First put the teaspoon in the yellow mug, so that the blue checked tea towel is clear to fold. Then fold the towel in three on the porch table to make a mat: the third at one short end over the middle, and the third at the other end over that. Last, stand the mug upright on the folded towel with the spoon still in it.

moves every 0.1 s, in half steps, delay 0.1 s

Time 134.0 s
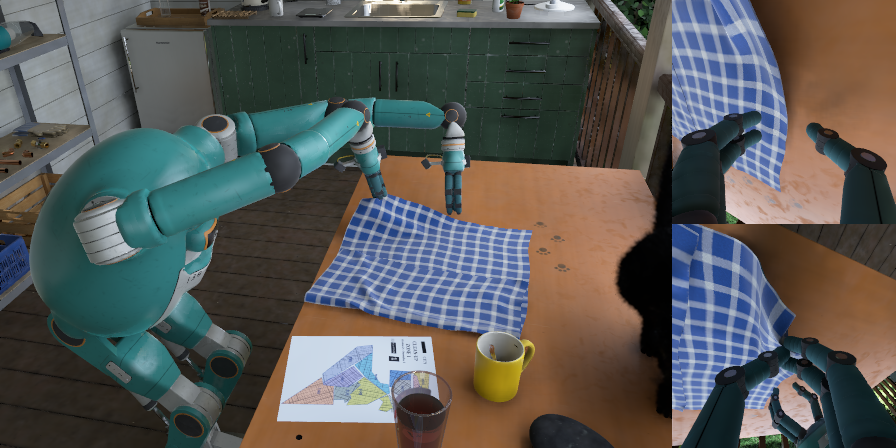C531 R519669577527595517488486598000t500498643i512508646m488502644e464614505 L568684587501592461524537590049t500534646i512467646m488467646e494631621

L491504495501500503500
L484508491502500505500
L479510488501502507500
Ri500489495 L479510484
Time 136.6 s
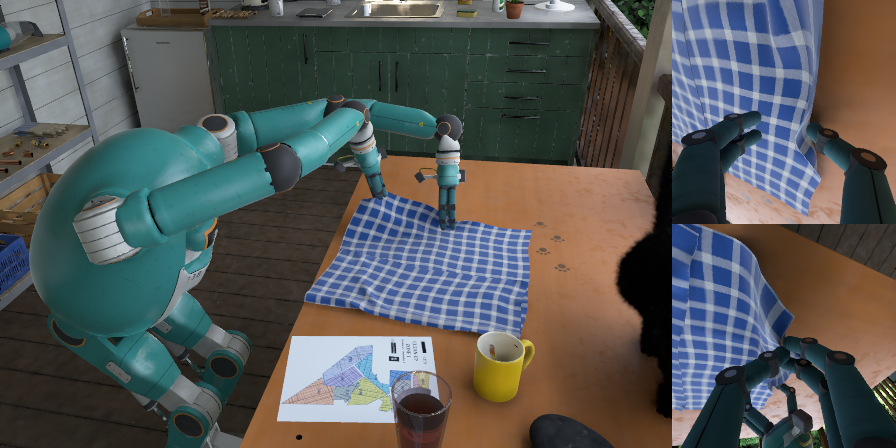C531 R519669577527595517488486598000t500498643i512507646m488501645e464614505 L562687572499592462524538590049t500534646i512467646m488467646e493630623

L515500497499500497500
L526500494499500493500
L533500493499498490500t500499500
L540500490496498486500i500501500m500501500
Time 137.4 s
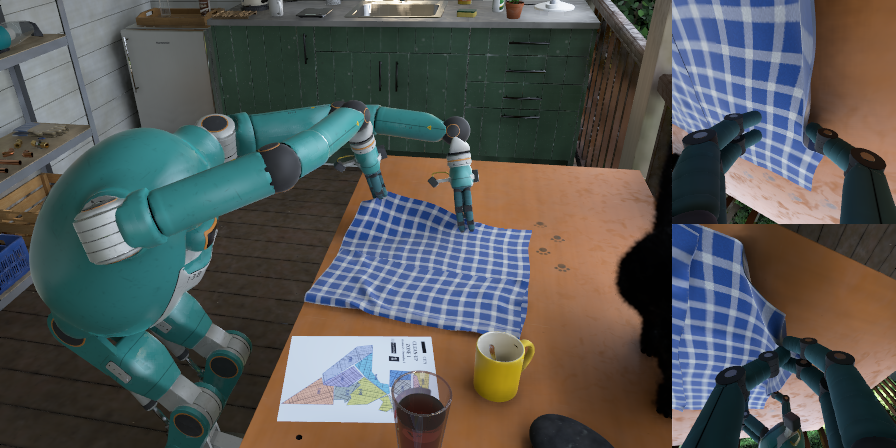C531 R519669577527595517488486598000t500498643i512507646m488502645e464614505 L575687569514590458527537589044t500530645i512469647m488469647e496633614

L543500487494496478500t500499500i500503500m500503500
L543502487494494478500t500495499i500504499m500504499
R500500500 L542502491495494477500t500501501i500501501m500501501
Rt500511494i500488495m500493496 L540502490495496477500t500496500i500503500m500503500
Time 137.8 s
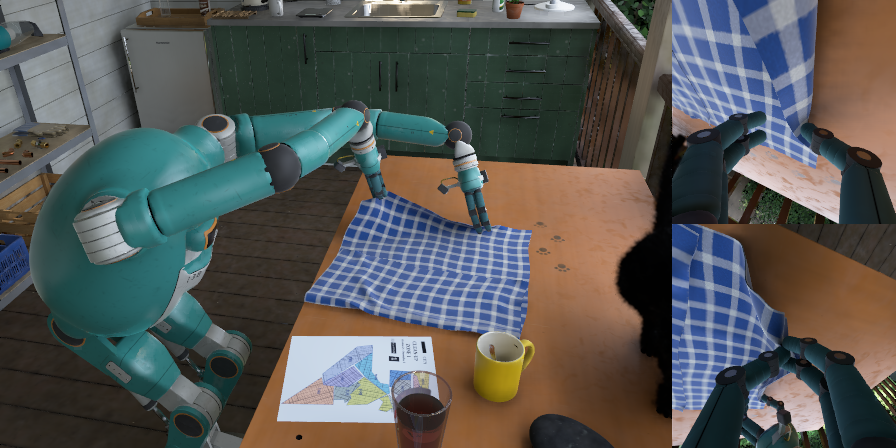C531 R519669577527595517488486598000t500498643i512507646m488502645e464614505 L585687566529585455530536588035t500526645i512474646m488474646e496635613

Rt500509495i500489495m500494497 L537500491494496478500t500501501i500499501m500499501
L529500493495496484500i500500501m500500501
L518502496497496489500i500499500m500499500
hold
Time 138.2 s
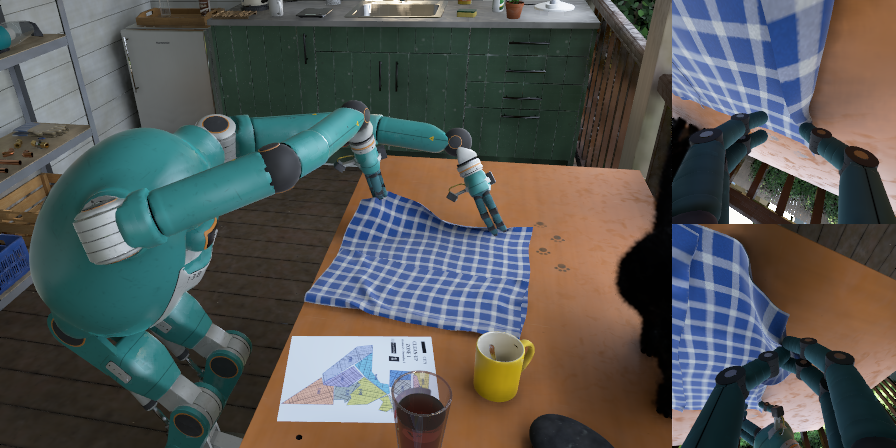C531 R519669577527595517488486598000t500498643i512507646m488501644e464614505 L592687565542578453532535588035t500526645i512474647m488474647e496637612

L502500501t500501500
hold
Rt500510495
hold
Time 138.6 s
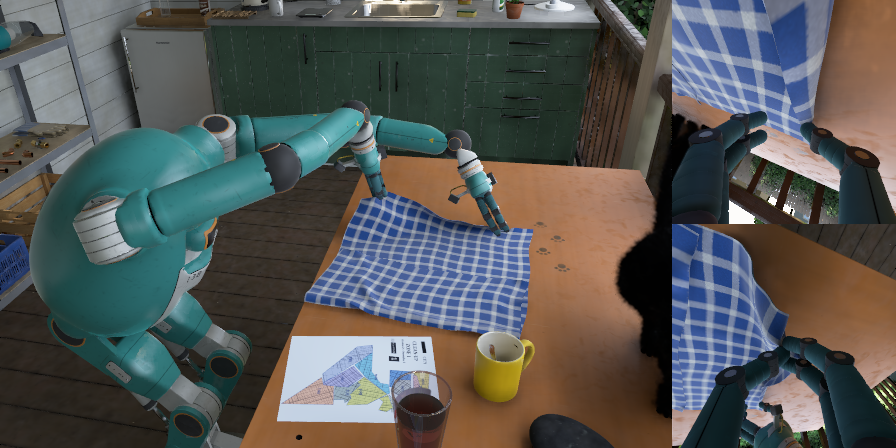C531 R519669577527595517488486598000t500498644i512507646m488501644e464614505 L593687564543577453532535588036t500527646i512474646m488474646e496637612

hold
hold
hold
hold
hold
hold
hold
hold
hold
hold
hold
hold
hold
hold
hold
hold
hold
hold
hold
hold
hold
hold
hold
hold
Ri500488495
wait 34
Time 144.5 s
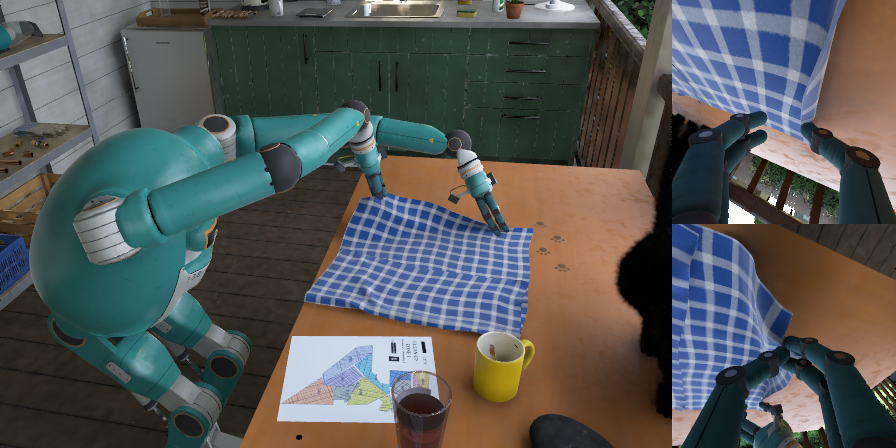C531 R519669577527595517488486598000t500498644i512508647m488501644e464614505 L593687564543577453532535588036t500527646i512474646m488474646e496637612

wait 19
L501500503
L500500504502500501500
L498500508504500500500
R500498500 L497500510506500501500
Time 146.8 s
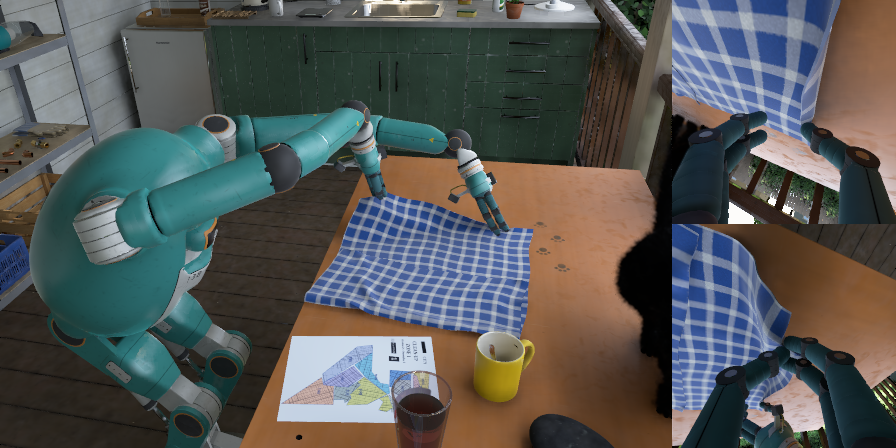C531 R519669577527595517488486598000t500498644i512508647m488501644e464614505 L593687565543578454532534588036t500527646i512474646m488474646e496637612

R500488500 L496502511507500504500
R499476502 L495504509509498505500
R501466503 L494504503511498504500
R501462503 L491504500511500504500
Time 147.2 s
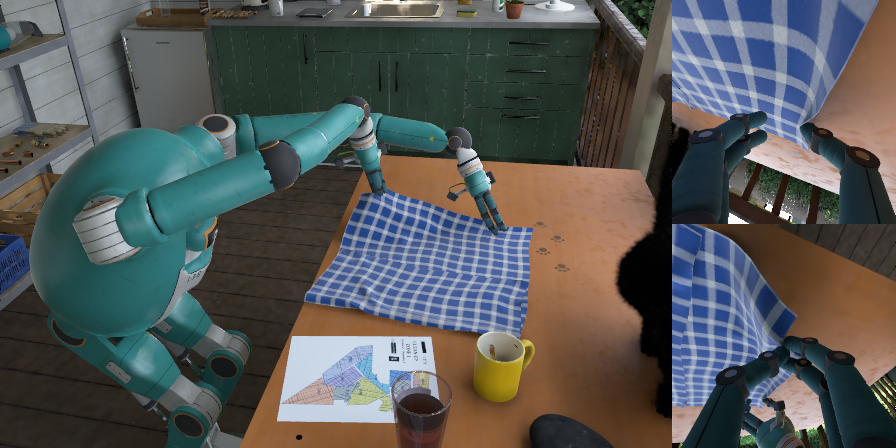C531 R519664578527595517488486598000t500498644i512508647m488501644e463612505 L592688568541582460530529591036t500527646i512474646m488474646e496635612

R501466503 L491504500509500505500
R499476502 L495504502507498504500
R500488500
L498500499502500501500
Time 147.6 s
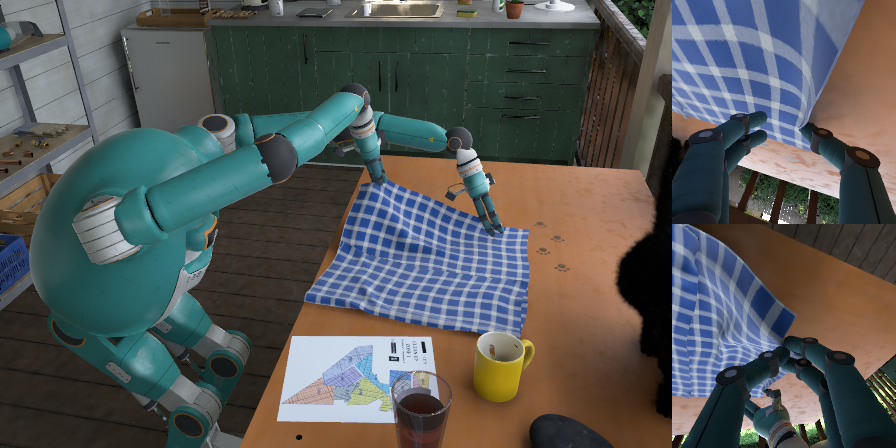C531 R519659578527595517488486598000t500498644i512508647m488501644e462610507 L590689568539585465529525592036t500527646i512474646m488474646e496634611

hold
R500500500
hold
hold
hold
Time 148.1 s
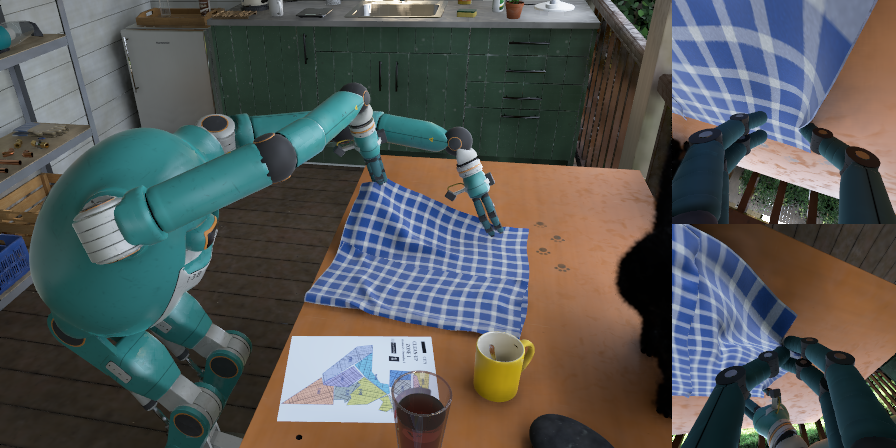C531 R519659578527595517488486598000t500498644i512508647m488501644e462610507 L590689568539585465529525592036t500527646i512474646m488474646e496634611

hold
R500498500 L499500502
R499494497 L498500504501500503500t500499500
R498490495 L494502506503500506500t500496499i500503500m500503500
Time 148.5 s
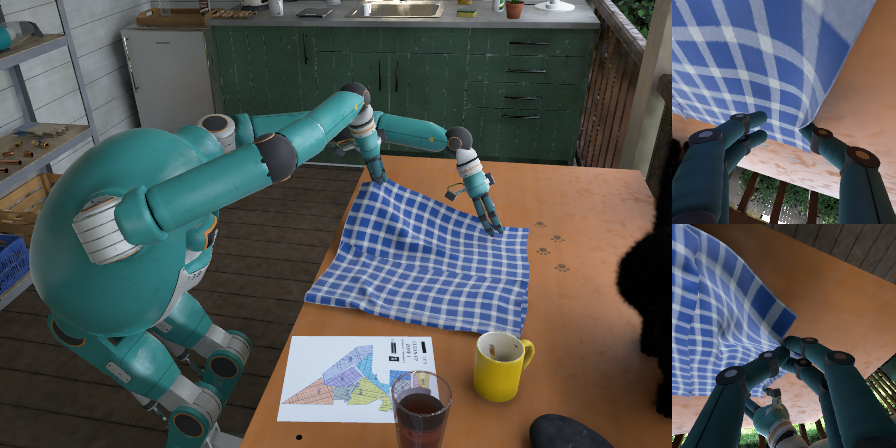C531 R519658578527595517488486598000t500498644i512508647m488501644e462610507 L590689568538586465529525592036t500527646i512474646m488474646e496634611

R498486492 L493502505505500507500t500499500i500502500m500502500
R498486492 L493500505505500507500t500495499i500503499m500503499
R498486492 L491500504506500506500t500500501i500500501m500500501
R499484490 L487502502506500506500t500501500i500500501m500500501
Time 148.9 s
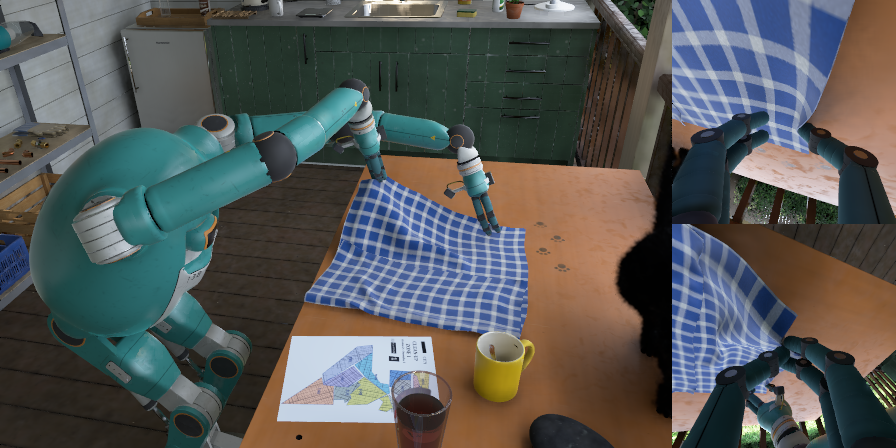C531 R519655576527595517488486598000t500498644i512508647m488501644e463608505 L588689569534589469528522593030t500523645i512476646m488476646e497633609

R499484490 L488500500504500505500
R498488492 L491500500503500504500t500501500
R498492495 L495500502504500502500m500500499
R499496497 L497500501i500500499
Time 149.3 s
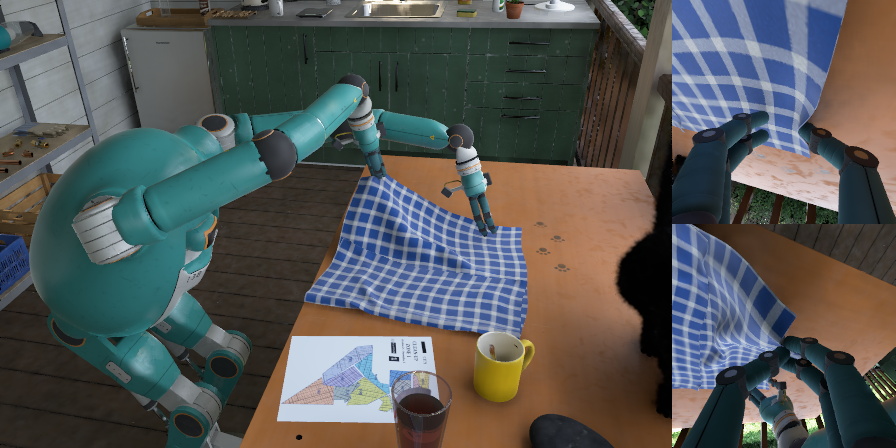C531 R519653574527595517488486598000t500498644i512508647m488501644e463607503 L586689569532590471527521594033t500525645i512476647m488476647e497632610

hold
hold
hold
hold
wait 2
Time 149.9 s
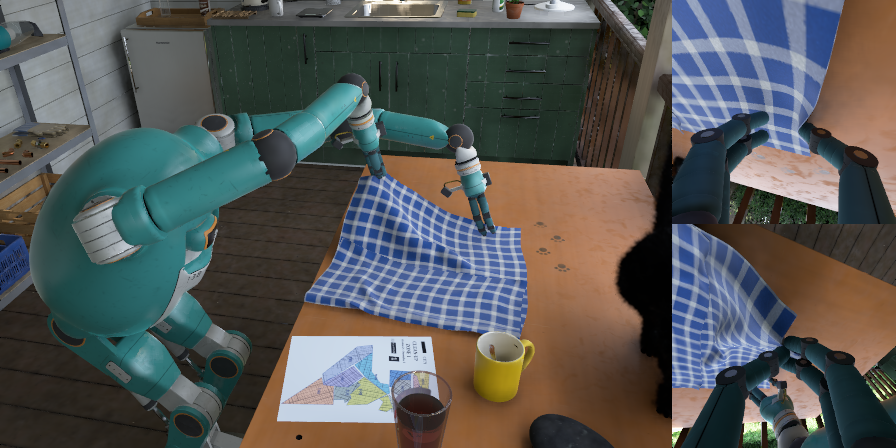C531 R518653574527595517488486598000t500498644i512508647m488501644e463607502 L586689569532590471527520594032t500525645i512476646m488476646e497632610

hold
L493498505496502507500t500501500i500499500
L483496511492504511500t500502500i500498500m500498500
L472496517487504516500
L463496518485504519500t500502500i500498500
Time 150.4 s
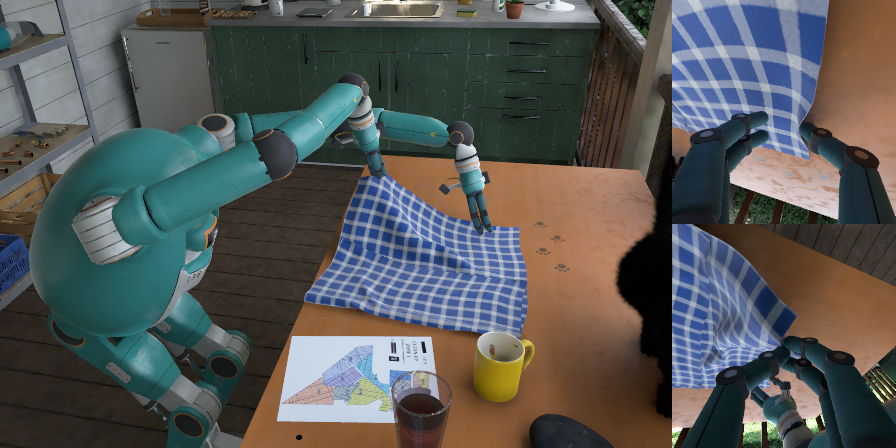C531 R518653574527595517488486598000t500498644i512508647m488501644e463607502 L582688571524591466528528592035t500527645i512474646m488474646e496633612

L458496514488506521500
L458494506490506522500
L461494497489506519500
L469492490488504514500
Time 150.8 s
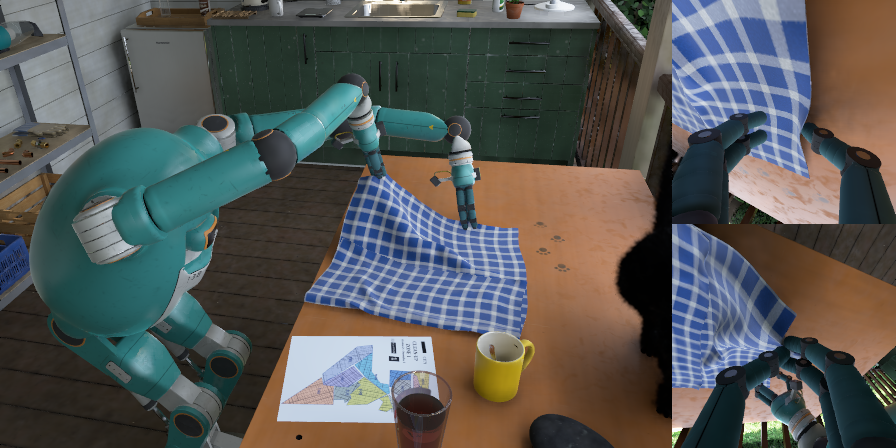C531 R518653574527595517488486598000t500498644i512508647m488501644e463607502 L574688573511590458526538589037t500528645i512473646m488474646e495633615

L484488480486502508500
L499484472483500502500
L517480473483500493500
L529480480485498485500t500499500
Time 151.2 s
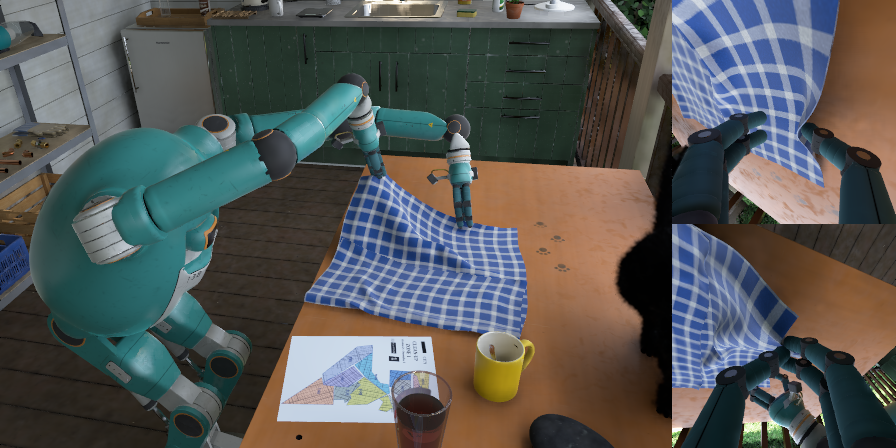C531 R518653574527595517488486598000t500498643i512508647m488501644e463607502 L572684567507584447526550583037t500528645i512473646m488474646e495634615

L538484484487494482500i500501500
L541490488491492479500i500499500
L542494489493492476500t500496499i500503500m500503500
L542496491493494476500t500499500i500502500m500501500
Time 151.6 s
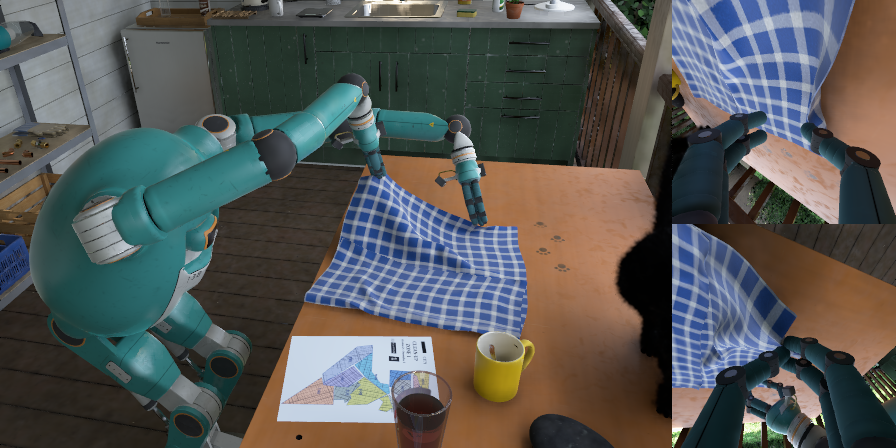C531 R518653574527595517488486598000t500498643i512508647m488501644e463607502 L582681564523578442530551580036t500527645i512473646m488474646e495635615

L533498493493494480500t500495499i500504500m500503500
L524498493495494484500t500501500i500500501m500500501
L513500498
L504500500499500497500i500499500m500499500
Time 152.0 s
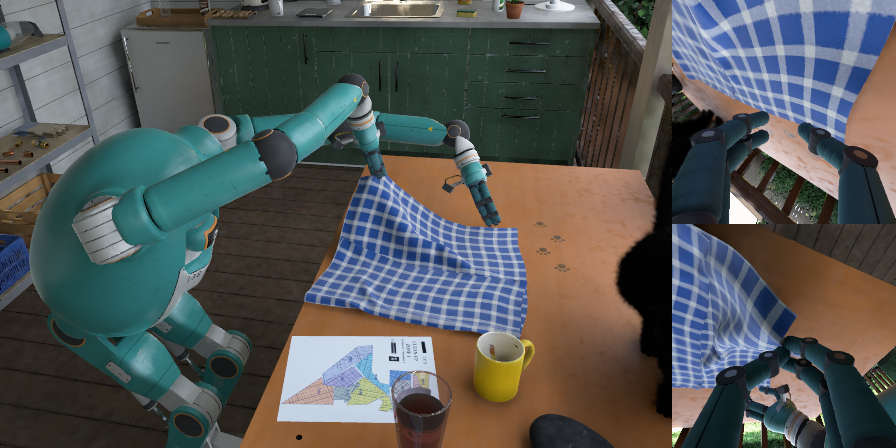C531 R518653574527595517488486598000t500498644i512508647m488501644e463607502 L587681563533573440534550580033t500525645i512475647m488475647e495637616

hold
hold
Rt500512494i500486494m500493497
Rt500510495i500487494m500494497
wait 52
L494500506504500502500
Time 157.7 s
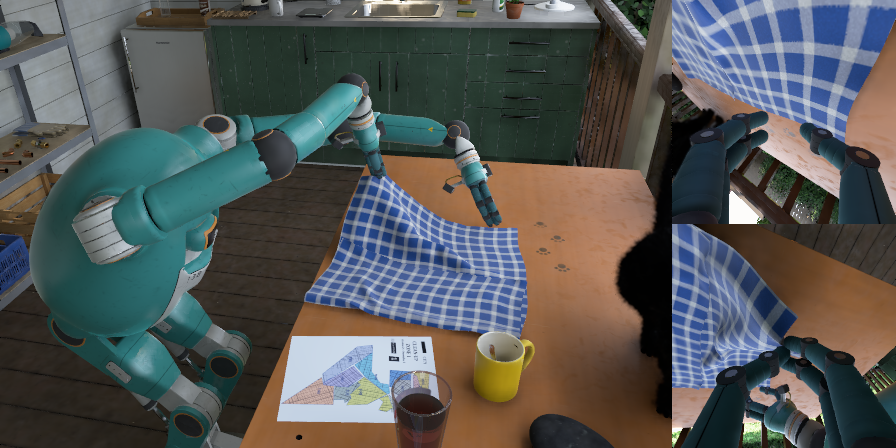C531 R518653574527595517488486598000t500498644i512508647m488501645e463607502 L587681563533572440534550579034t500526645i512475647m488475646e495637615

R497500501 L491500513508500507500t500502500i500498500m500499500
L485500524515500510500
R497500501 L478500531519502515500t500503500i500497500m500497500
R496500500 L471500536522502519500m500498500
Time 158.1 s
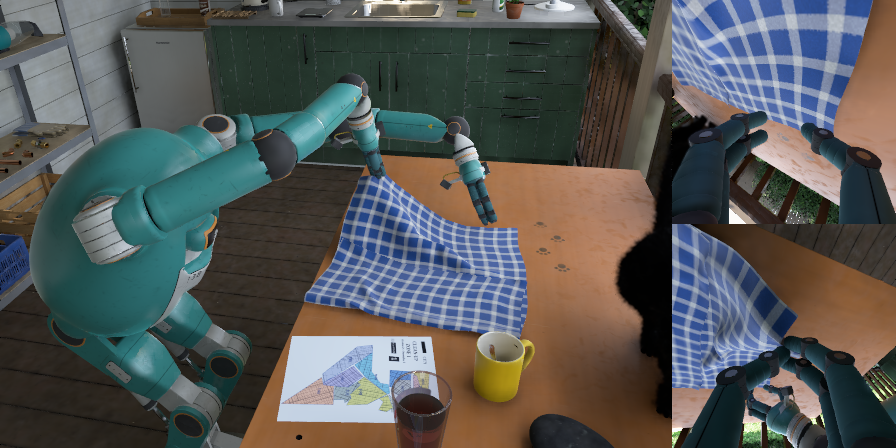C531 R518653574527595517488486598000t500498644i512508647m488501645e463607502 L584681568528580447531545584037t500528645i512473647m488474647e495634616

R495500502 L464504537523502520500i500498500m500498500
R495500502 L457506533522504521500
R492502502 L451510528520504522500t500501500i500499500m500498500
R493504501 L445512525520504522500
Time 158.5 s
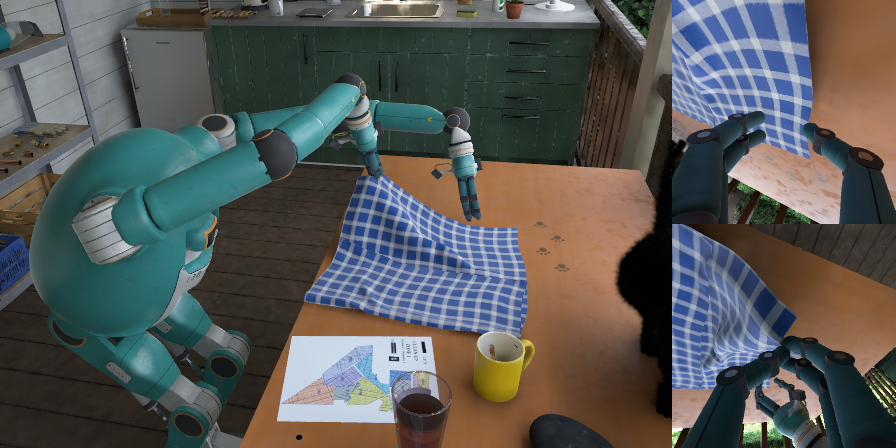C531 R517653574527595517488486598000t500498644i512508647m488501645e463606502 L574682575513591460526535590041t500529645i512471647m488472647e494630618

R492504502 L441514520517504523500t500502500i500499500
R494504503e496492498 L445512518516504520500
R495502502e498492499 L450512516514504519500
R496500500 L462508511510502515500
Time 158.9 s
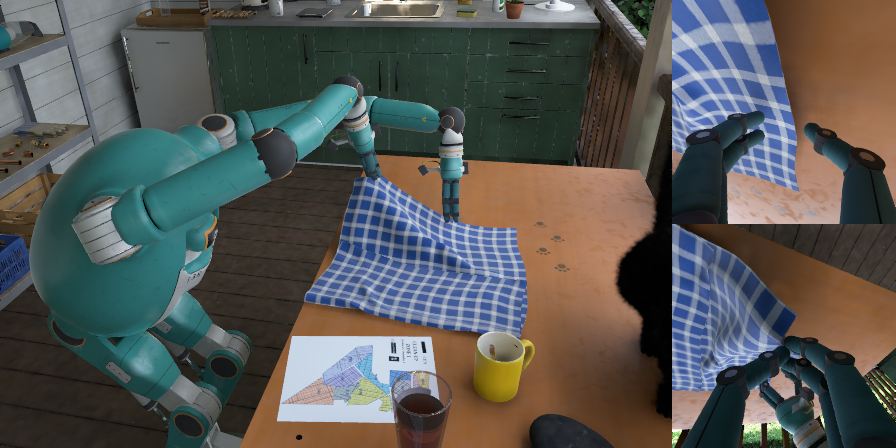C531 R515654575527595517488486598000t500498644i512508647m488501645e463605501 L562685580498596472524528593043t500531645i512471647m488471647e493628621

R498502499 L476506507506500510500
hold
hold
L498500499
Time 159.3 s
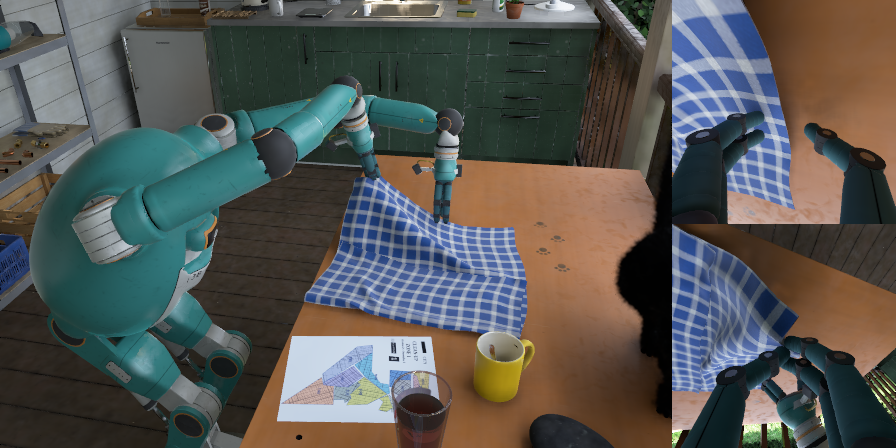C531 R515654575527595517488486598000t500498644i512508647m488501645e463605501 L559686581494597475523526594043t500531645i512471647m488471647e493628622

hold
L500500500
hold
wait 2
L498500499497502501500i500499500m500499500
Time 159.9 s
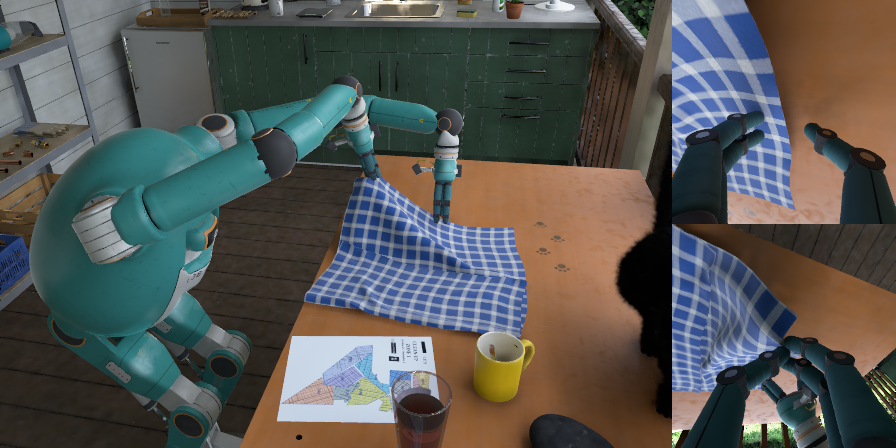C531 R515654575527595517488486598000t500498644i512508647m488501645e463606501 L559686581494597475523526594043t500531645i512471647m488471647e493628622

L495500497492502502500t500502500i500497500m500497500
L493500496486500504500
R499500502 L491500495481500506500t500503500i500496500m500496500
L489502496479500505500
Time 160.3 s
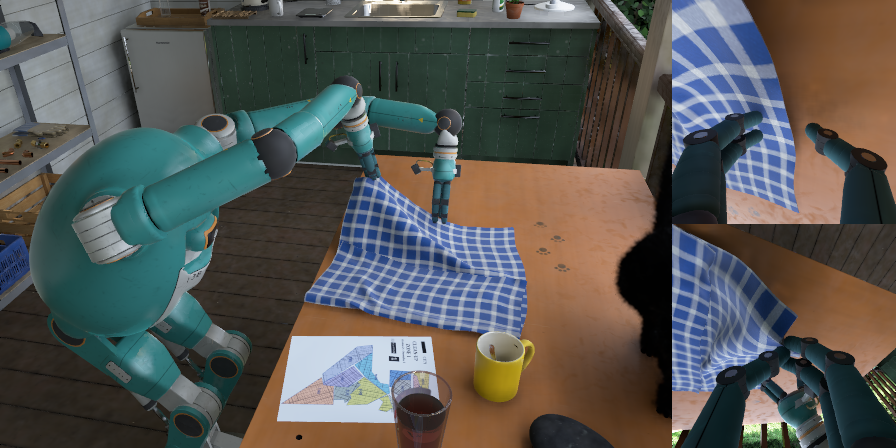C531 R515654575527595517488486598000t500498644i512508647m488501645e463606501 L557686580491593466523536591048t500533645i512468647m488468647e492629624

L489504494482500504500
L489508494486500504500
L492512493492500502500
L496512495495500502500
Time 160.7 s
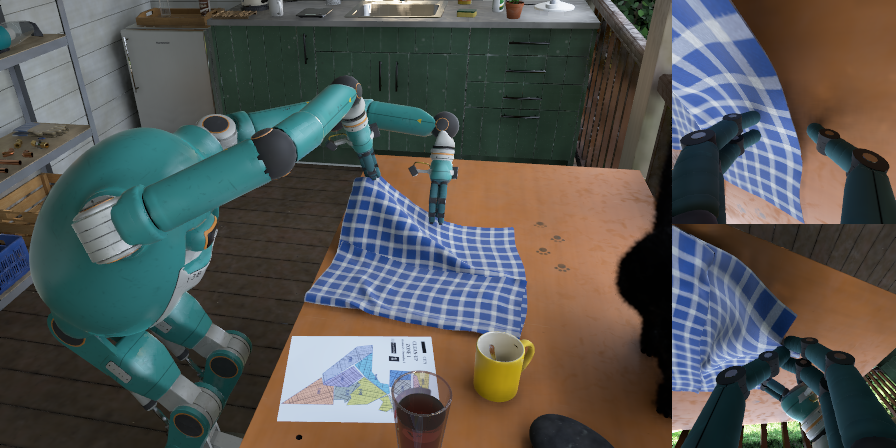C531 R515654575527595517488486598000t500498644i512508647m488501645e463606501 L555687578489589456522545587051t500534645i512466647m488466647e491631627

L497512496
Lt500502501
L497510496499500502500t500503502
Lt500504502
Lt500505502
hold
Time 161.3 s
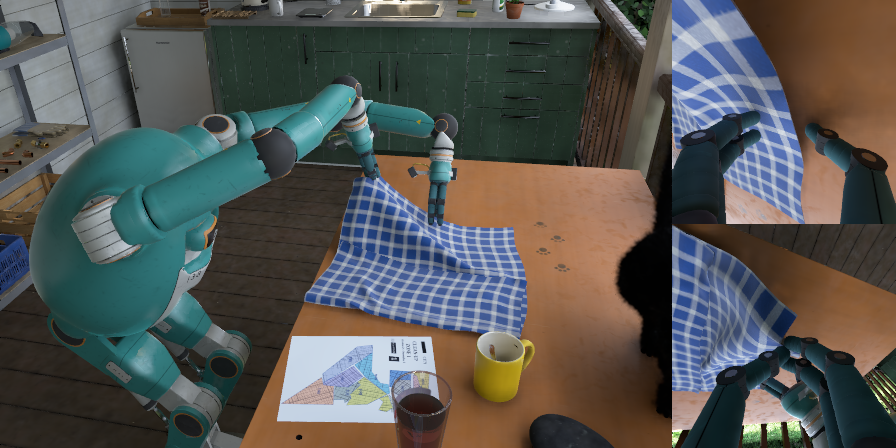C531 R515654575527595517488486598000t500498644i512509647m488501645e463606501 L555687578489589455522546586049t500533645i512466647m488466647e491632628

Lt500506501
hold
L497508496497500501500t500506501
L496504495495500502500t500506501
L496502491494500503500t500506501
L495500484494500503500t500505501
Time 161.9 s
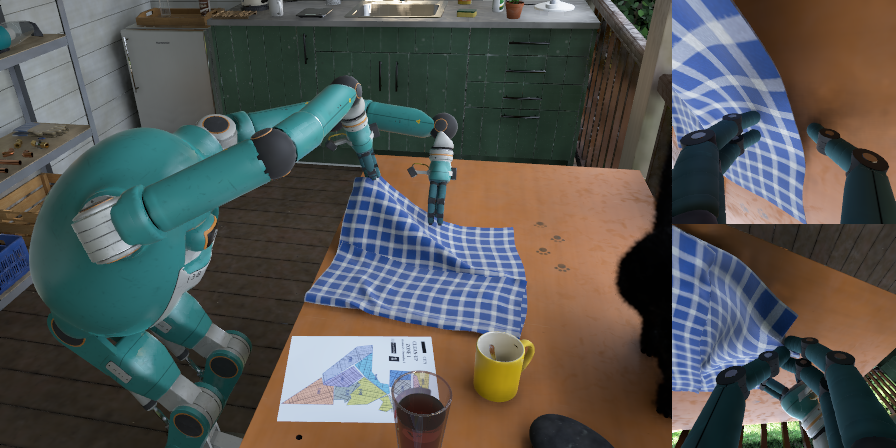C531 R515654575527595517488486598000t500498644i512509647m488501645e463606501 L554687577489588453522548585052t500535645i512466647m488466647e490632628

L493502476494500503500
L495504472494500503500t500502501
L505504475496500500500t500497500i500502500m500502500
L518506480499500497500t500490498i500507499m500507499
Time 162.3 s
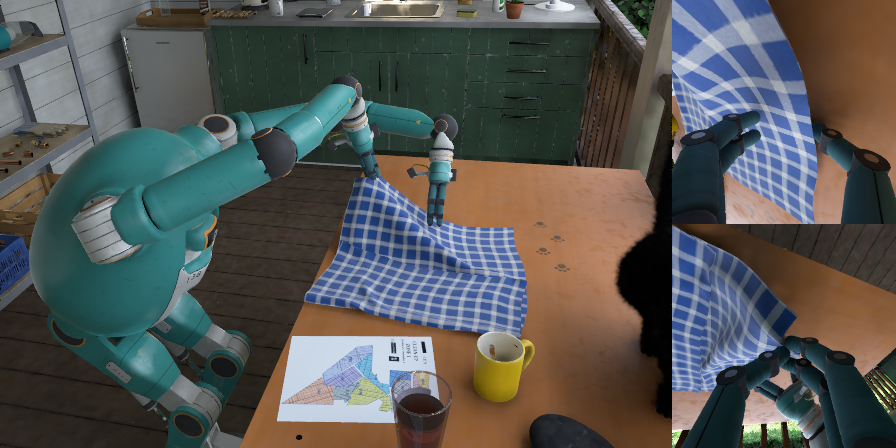C531 R515654575527595517488486598000t500498644i512509647m488501645e463606501 L554686572487586450521552583054t500538646i512466647m488466647e491633627

L528506483504498497500t500483496i500513498m500513498
L534504489505498496500t500498500i500500501m500500501
L536502492506498494500i500496501m500496501
L538502493507498492500t500505502i500496501m500496501
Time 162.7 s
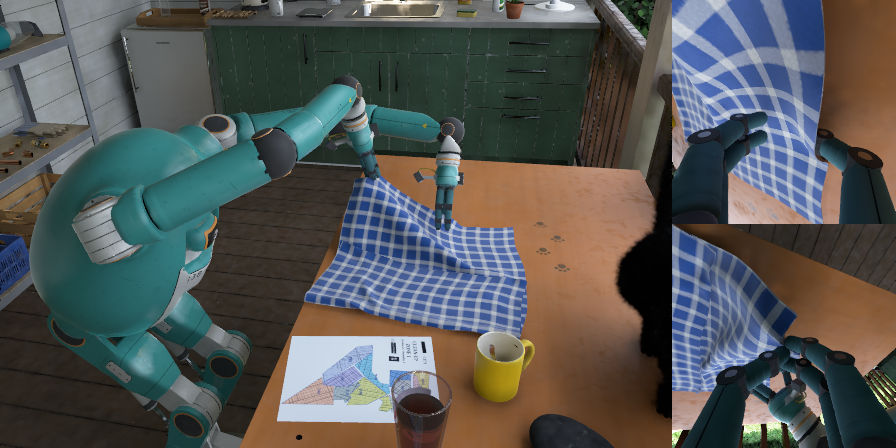C531 R515654575527595517488486598000t500498644i512509647m488501645e463605501 L560687569490587452521549584038t500528644i512473646m488473646e494634618

L538504493507498488500t500502501i500499500m500499500
L536504492504496484500t500499500i500501500m500501500
L535504494503496481500
L536504497503496481500t500499500i500502500m500502500
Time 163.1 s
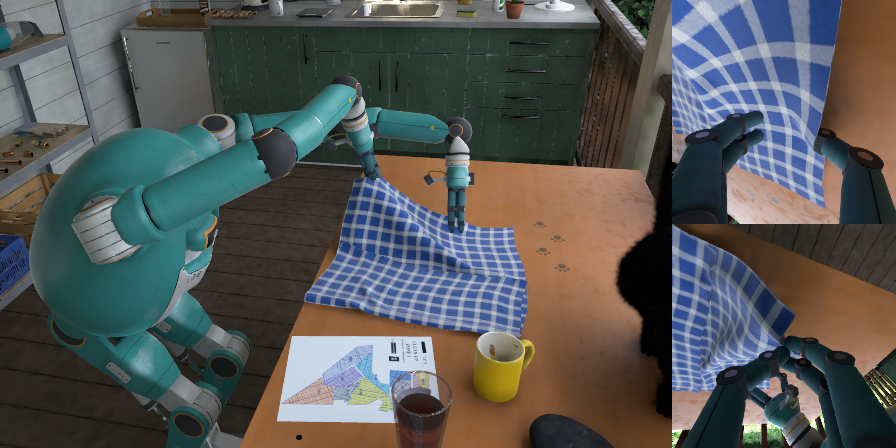C531 R515654575527595517488486598000t500498644i512509647m488501645e463605501 L568688568500589455524544587042t500530645i512470647m488470647e496634613

L537504495502494480500t500497499i500503499m500503499
L535504494502494480500t500499500i500502500m500502500
L535504494502496480500t500498500i500502500m500502500
L535504494502496480500t500494499i500505499m500505499
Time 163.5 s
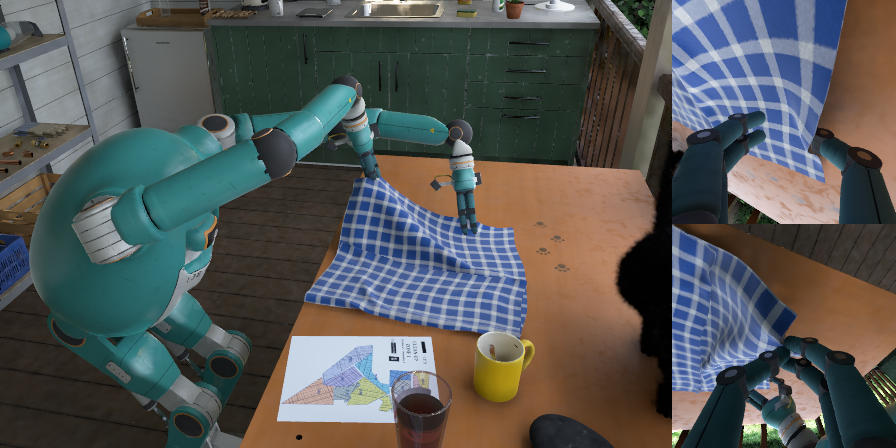C531 R515654575527595517488486598000t500498644i512508647m488501645e463606501 L576688567514589457527538588038t500527645i512472646m488472646e496634612

L532504495502496480500t500488497i500510498m500509498
L528504495501496485500t500502501i500501500m500501500
L519502499501496489500m500498501
Li500495501
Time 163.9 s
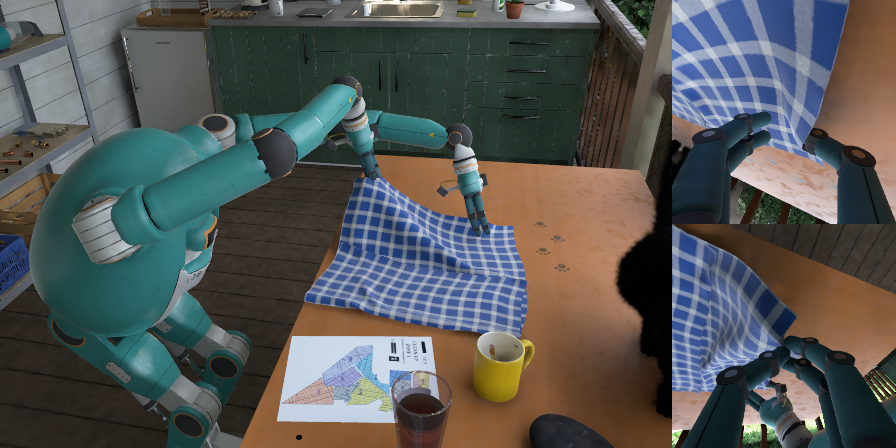C531 R515654575527595517488486598000t500498644i512509647m488501645e463606501 L583689566526587459529534590027t500522644i512478646m488477646e496635612

L502500501
hold
Lt500504500m500499500
Lt500504501
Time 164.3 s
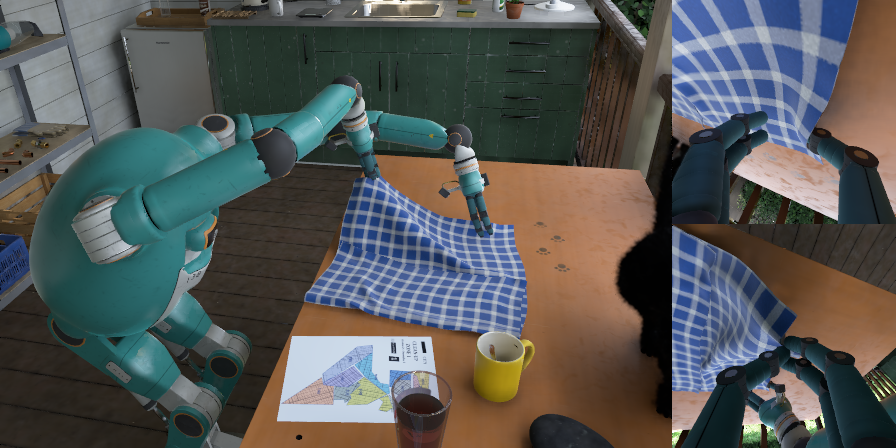C531 R515654575527595517488486598000t500498644i512508647m488501645e463606501 L584689566527587459529533590033t500525645i512474646m488475647e496634612

Lt500504501
R500500500 Lt500504501
Lt500499500i500501500m500502500
Lt500490497i500508498m500508498
Lt500482494i500514496m500514496
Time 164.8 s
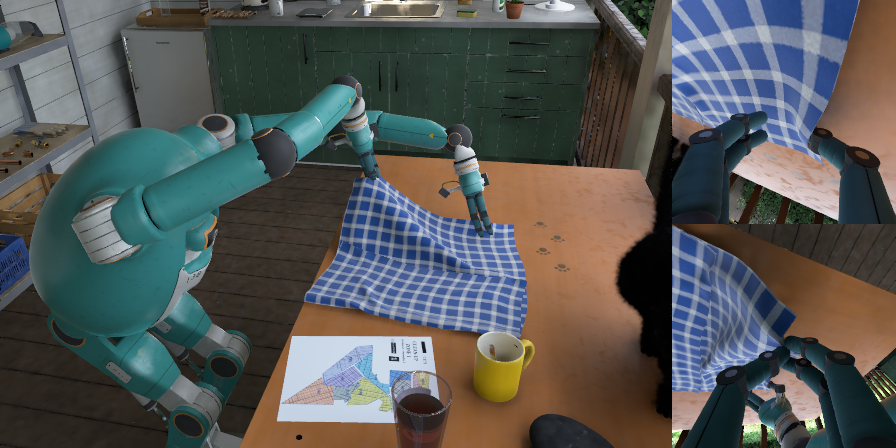C531 R515654575527595517488486598000t500498644i512509647m488501645e463606501 L584689566527587459529533590031t500524645i512476646m488476646e496634612

L501500503t500474489i500521493m500521493
L503498504t500481492i500516495m500516495
L502498505t500510506i500495504m500495504
L502500505t500509507i500494504m500494504
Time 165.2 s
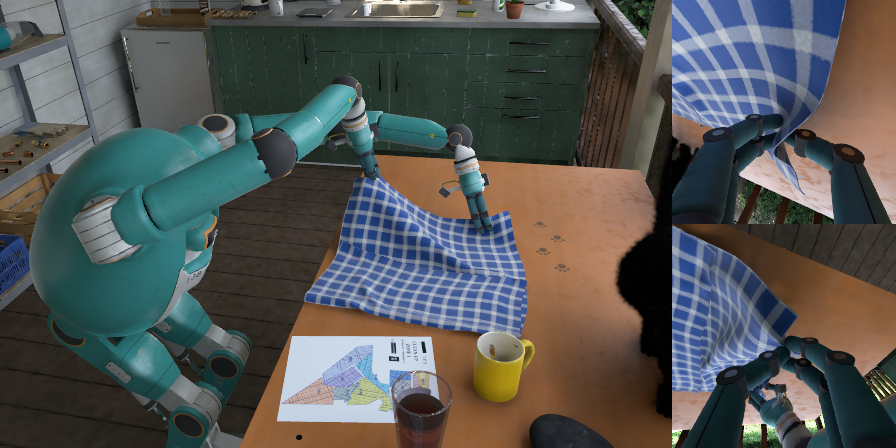C531 R515654575527595517488486598000t500498644i512509647m488501645e463606501 L584689567527587459529533590000t500505639i512490642m488491643e496635612

L502500505t500497501i500503500m500504500
L502500505t500479489i500517493m500517493
L502500505t500503502i500499501m500500501
L502500505i500495503m500494503
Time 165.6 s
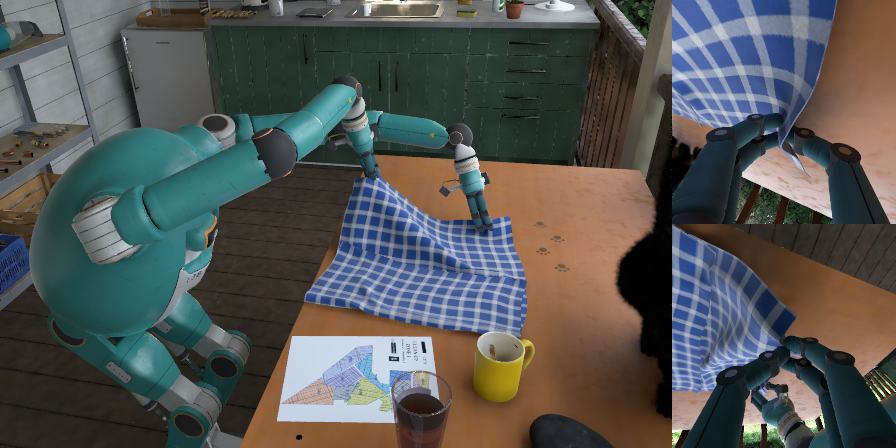C531 R515654575527595517488486598000t500498644i512509647m488501645e463605501 L584689568527587459529533590000t500505641i512492643m488493643e496635612

L500500504499500497500t500498500i500502500m500502500
L500500504t500482491i500513495m500514494
L502500505t500473484i500520490m500521490
L504500505t500508504i500497503m500497503
